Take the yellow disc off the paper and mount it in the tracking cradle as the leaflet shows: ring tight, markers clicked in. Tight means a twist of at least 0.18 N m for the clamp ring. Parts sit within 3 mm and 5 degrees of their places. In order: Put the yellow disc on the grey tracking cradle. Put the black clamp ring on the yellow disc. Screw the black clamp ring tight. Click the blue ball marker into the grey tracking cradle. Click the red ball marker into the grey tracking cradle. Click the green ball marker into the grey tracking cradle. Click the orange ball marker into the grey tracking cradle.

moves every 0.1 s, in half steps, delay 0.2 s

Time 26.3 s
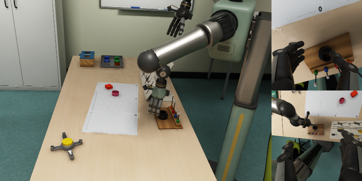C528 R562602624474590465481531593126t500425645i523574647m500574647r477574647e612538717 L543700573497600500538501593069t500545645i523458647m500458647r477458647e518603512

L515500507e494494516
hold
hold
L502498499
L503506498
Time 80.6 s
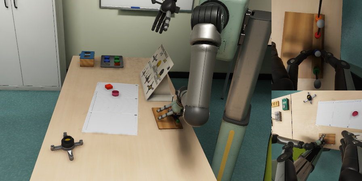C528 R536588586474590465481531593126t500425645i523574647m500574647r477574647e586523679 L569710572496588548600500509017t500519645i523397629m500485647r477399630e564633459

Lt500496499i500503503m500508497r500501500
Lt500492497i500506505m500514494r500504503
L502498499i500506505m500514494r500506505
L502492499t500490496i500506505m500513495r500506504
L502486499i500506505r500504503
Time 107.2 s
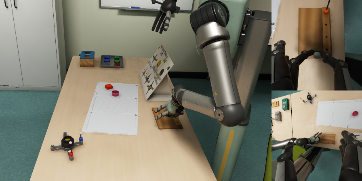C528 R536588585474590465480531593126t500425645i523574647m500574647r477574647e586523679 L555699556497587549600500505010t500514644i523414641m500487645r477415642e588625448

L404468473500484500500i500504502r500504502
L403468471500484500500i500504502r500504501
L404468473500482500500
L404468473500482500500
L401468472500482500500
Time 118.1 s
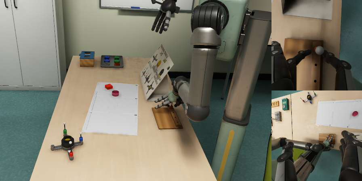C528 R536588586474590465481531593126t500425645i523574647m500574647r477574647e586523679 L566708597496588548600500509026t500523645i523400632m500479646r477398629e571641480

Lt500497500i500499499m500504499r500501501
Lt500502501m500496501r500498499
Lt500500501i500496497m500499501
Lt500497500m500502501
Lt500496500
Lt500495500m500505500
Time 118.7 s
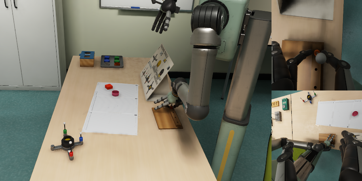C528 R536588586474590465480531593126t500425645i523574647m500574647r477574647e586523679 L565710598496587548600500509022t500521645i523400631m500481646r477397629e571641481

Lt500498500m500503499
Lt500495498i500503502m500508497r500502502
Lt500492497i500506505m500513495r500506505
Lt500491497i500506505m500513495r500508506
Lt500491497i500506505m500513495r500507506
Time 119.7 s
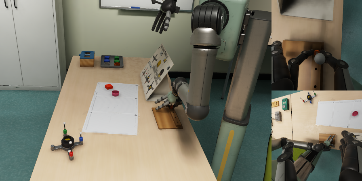C528 R536588586474590465481531593126t500425645i523574647m500574647r477574647e586523679 L565709597496588548600500509012t500516644i523409638m500486646r477409639e571641481

L502484499i500507504r500505503
hold
Li500503502r500505502
Li500503501r500503501
hold
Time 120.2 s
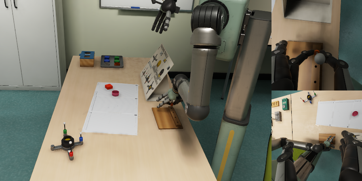C528 R536588586474590465480531593126t500425645i523574647m500574647r477574647e586523679 L565705597496587548600500509012t500516644i523418643m500486646r477415642e571641480

L501496494t500489495i500500499m500516493r500503501
L500486483500496500500t500481491i500499499m500527486r500501501
L495476466500492500500t500477489i500500499m500533481r500502501
L480470448500486500500i500502501
L460468438500482500500t500478489m500534480r500502501e490482441
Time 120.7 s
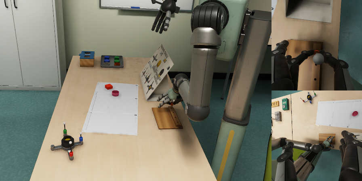C528 R536588586474590465480531593126t500425645i523574647m500574647r477574647e586523679 L565702594494588548599500512010t500515644i523420644m500487646r477419644e571640477

L433474435500478500500e488480442
L416484437500476500500i500501501r500502501e496480446
L410490439501476502500e502482454
L408490438501478502500e504482458
L410488439500478500500e504484468
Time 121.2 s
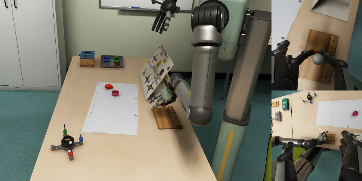C528 R536588585474590465481531593126t500425645i523574647m500574647r477574647e586523679 L546696577485587546595500531010t500515644i523421645m500487646r477422645e570635462

L407488439498478501500e503486473
L408490441498478501500e500488480
L408490441500478500500e497492485
L408490441500478500500e493494487
L407490439498478501500e490496493
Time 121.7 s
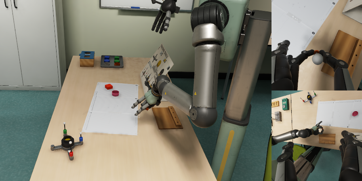C528 R536587585474590465481531593126t500425645i523574647m500574647r477574647e586523679 L524693563477587543588500548010t500515644i523422645m500487646r477422645e570632455

L411488441498478501500e485498496
L409488442500478500500e480500500
L408488441500478500500e476500500
L408490441498478501500e472500503
L409490442498478501500e469500505
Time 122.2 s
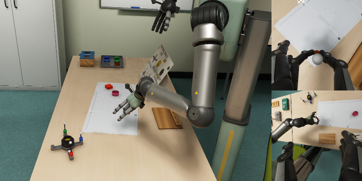C528 R536587585474590465481531593126t500425645i523574647m500574647r477574647e586523679 L496690545468587537574499567010t500515644i523422645m500487646r477422645e566630453

L409488442500478500500e465500506
L408488441500478500500e461500508
L409488442500478500500e460500509
L409488442498478501500e457498509
L409488442498478501500e454496511
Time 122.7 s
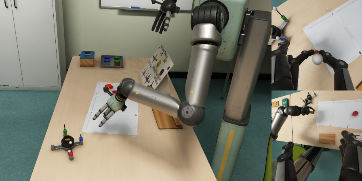C528 R536588585474590465481531593126t500425645i523574647m500574647r477574647e586523679 L470688529461587529559499581010t500515644i523422645m500487646r477422645e557630455

L409488442500478500500e452496512
L408488443500478500500e451494513
L409488442498478501500e449492515
L409486442498476501500e447488516
L410488444500476500500e446486517
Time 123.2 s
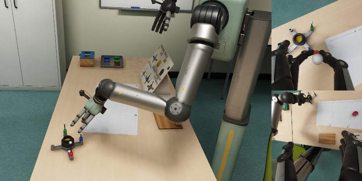C528 R536588585474590465481531593126t500425645i523574647m500574647r477574647e586523679 L445685513456587520541500591010t500515644i523422645m500487646r477422645e544628458

L410492444501474502500e445484520
L417512449500472500500e451486521
L430534457500472500500
L451560469498474501500
L474580484498478501500
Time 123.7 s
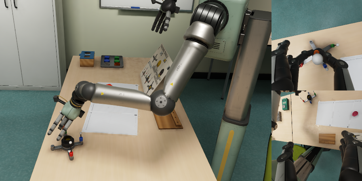C528 R536588585474590465481531593126t500425645i523574647m500574647r477574647e586522679 L421687498452587510517499599010t500515644i523422645m500487646r477422645e530625463

L491572494500484503500
L501548502500490503500
L504524502
hold
hold
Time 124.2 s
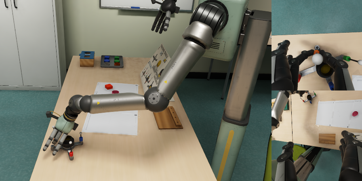C528 R536588585474590465481531593126t500425645i523574647m500574647r477574647e586522679 L417702495451587503504499600010t500515644i523422645m500487646r477422645e527626469

hold
hold
L504498502
hold
L504498502
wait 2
L503496500
L501496502
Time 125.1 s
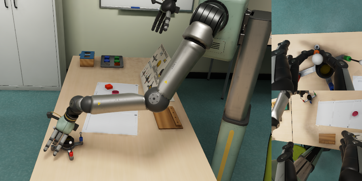C528 R536588585474590465481531593126t500425645i523574647m500574647r477574647e586522679 L417703496451587503504499600010t500515644i523422645m500487646r477422645e528626469

L494500502
L485504503497500500500
L482506506494500499500
L482504506
L491506501
L499506498
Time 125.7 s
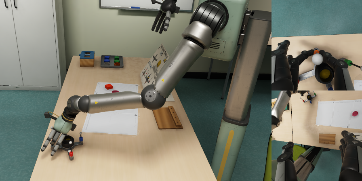C528 R536588585474590465481531593126t500425645i523574647m500574647r477574647e586522679 L413704496451587501505502600010t500515644i523422645m500487646r477422645e523625472

L503510500
L503514500
L503516500
L502516503
L502514503
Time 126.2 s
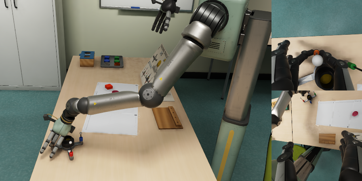C528 R536587585474590465480531593126t500425645i523574647m500574647r477574647e586522679 L413707496451587500504502600010t500514644i523422645m500487646r477422645e522624474

L507518503
L507518503
L506516501
L504506502
L506496501e498498494
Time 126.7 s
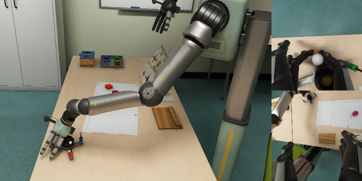C528 R537587585474590465480531593126t500425645i523574647m500574647r477574647e586523679 L412708496450587500504502600010t500514643i523422645m500486645r477422645e522624475

L506492501e499496491
L504490502500500500500
hold
L504490502
hold
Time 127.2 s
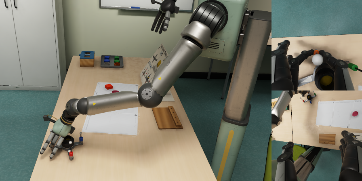C528 R536588585474590465481531593126t500425645i523574647m500574647r477574647e586523679 L412708496451587500504502600010t500514644i523422645m500486646r477422645e522624473

hold
hold
L503496500t500484492m500527486
L503498500t500494498m500510497
Lt500501500m500500501
L506492501m500499500
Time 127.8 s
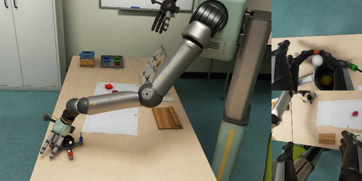C528 R536588585474590465481531593126t500425645i523574647m500574647r477574647e586522679 L412708496451587500504502600011t500515644i523422645m500486646r477422645e522624474

L512478499
L518458497t500501500m500500499
L523430498t500503500m500498499
L528408497t500502500i500489494m500498500r500489494
L526396499t500506500i500486492m500495500r500486492
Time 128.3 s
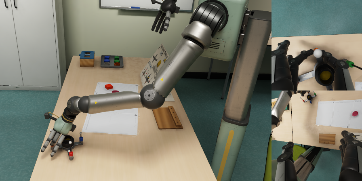C528 R536588585474590465481531593126t500425645i523574647m500574647r477574647e586522679 L414704496451587500504502600014t500516644i523422645m500485646r477422645e525625471

L519392499t500509501i500486492m500492501r500483490
L512394496t500512501i500487491m500489501r500487491e505514528
L508402497499500498500t500513500i500489492m500488500r500489492e500522554
L506426498t500513500i500492493m500488500r500492494e494516553
L504450499t500512500i500495496m500489500e491506539
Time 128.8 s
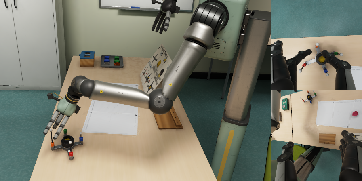C528 R536588585474590465481531593126t500425645i523574647m500574647r477574647e586523679 L420674496451587501504502600033t500526645i523405635m500475647r477404635e531629472

L502472499e491500519
Li500497497r500499499e495500506
Li500498498
L503498500
Li500497498
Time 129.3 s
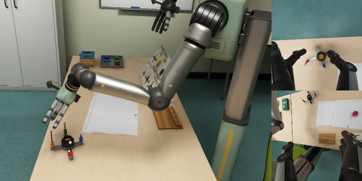C528 R536588585474590465481531593126t500425645i523574647m500574647r477574647e586522679 L420665496451587501505502600058t500539645i523399630m500463647r477399630e530630477

hold
Li500498498
hold
hold
hold
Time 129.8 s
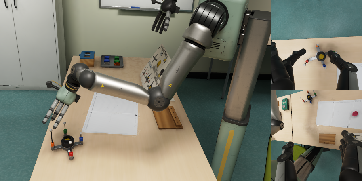C528 R536588585474590465481531593126t500425645i523574647m500574647r477574647e586522679 L420665496451587500505502600059t500539645i523397629m500462647r477399630e530630477

hold
hold
hold
hold
hold
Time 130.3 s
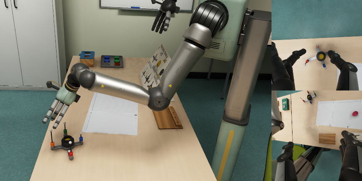C528 R536588585474590465481531593126t500425645i523574647m500574647r477574647e586522679 L420665496451587501505502600059t500539645i523397629m500462647r477399630e530630477

hold
hold
hold
hold
hold
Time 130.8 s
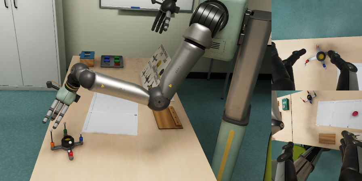C528 R536588585474590465481531593126t500425645i523574647m500574647r477574647e586522679 L420665496451587501505502600059t500539645i523397629m500462647r477399630e530630477

done
